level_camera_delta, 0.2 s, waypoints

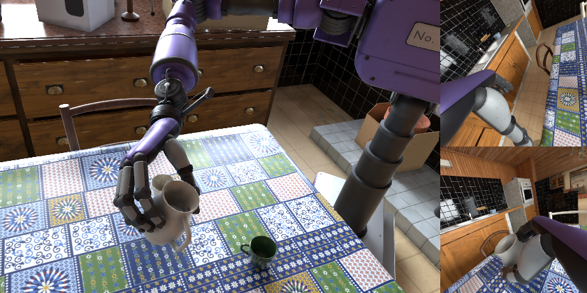R -26 625 542, 45 57 -69, -70 -25 -67, 87, tips 26 24 218, 36 133 219, 6 142 219, -22 142 212, -48 136 191. L 500 494 402, 0 100 0, 36 0 93, 168, tips 26 18 216, 37 -182 218, 7 -183 219, -22 -184 213, -49 -181 180. Camera 1546, 8 61 79, 99 -13 0

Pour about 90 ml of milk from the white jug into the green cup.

R531507504503496510485t502532496i500484498m501489499r500497500l500500500 L500500500500500500500
